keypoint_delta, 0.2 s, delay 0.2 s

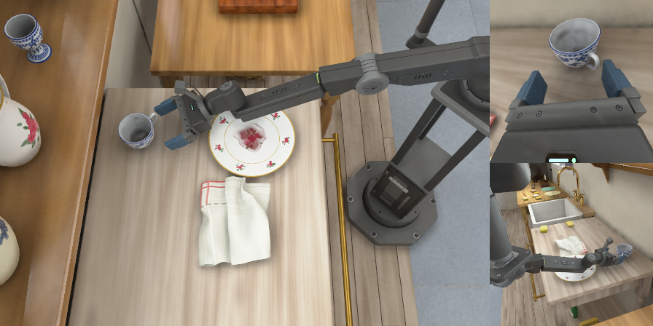R -219 999 540, -90 30 -31, -33 1 95, 94. Camera 1039, -2 92 40, 100 2 0

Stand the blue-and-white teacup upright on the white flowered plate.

R499506500497500503500497504
